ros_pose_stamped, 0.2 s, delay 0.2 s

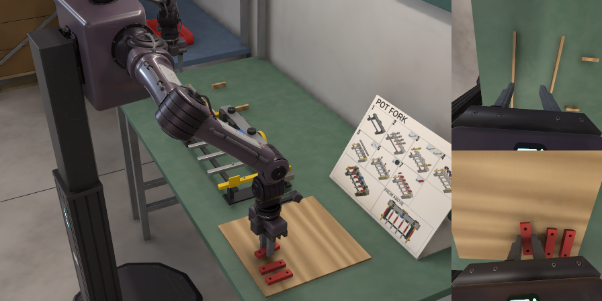R 239 -534 23, 0 0 -100, 5 -100 0, 19. L 395 368 149, 0 1 -100, 100 -9 0, 54. Base. Camera -396 -1476 1084, 40 73 -55, 87 -50 -3
right_pose: {position: {x: 0.2393, y: -0.5342, z: 0.0230}, orientation: {x: -1.000, y: -0.023, z: 0.001, w: 0.001}}
right_gripper: {position: 0.0189}
left_pose: {position: {x: 0.3954, y: 0.3676, z: 0.1493}, orientation: {x: -0.739, y: -0.674, z: -0.001, w: 0.003}}
left_gripper: {position: 0.0537}
base: {forward: 0.0000, left: 0.0000, turn_left: 0.000}

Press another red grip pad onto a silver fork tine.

right_pose: {position: {x: 0.2631, y: -0.4528, z: 0.0992}, orientation: {x: -1.000, y: -0.010, z: 0.001, w: 0.000}}
right_gripper: {position: 0.0000}
left_pose: {position: {x: 0.3950, y: 0.3682, z: 0.1493}, orientation: {x: -0.739, y: -0.674, z: -0.001, w: 0.003}}
base: {forward: 0.0000, left: -0.0001, turn_left: 0.000}
